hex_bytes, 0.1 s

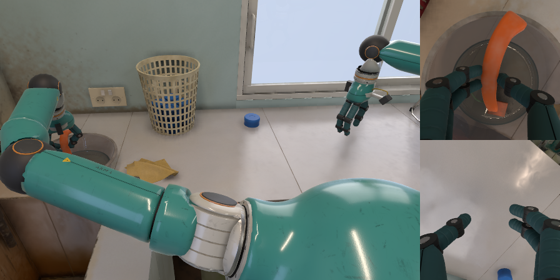R 433 461 778, -1 100 0, -78 0 -62, 54, tips 0 -36 146, 12 35 147, -12 35 147. L -448 511 741, -17 94 29, 85 -1 52, 18, tips 0 18 145, 12 -17 146, -12 -18 146. Camera 1467, 0 55 83, 100 0 0

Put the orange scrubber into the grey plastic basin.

8008008008008008008F88008008008008008008008008007F47FF823800800800F9C800800800800800800800800800
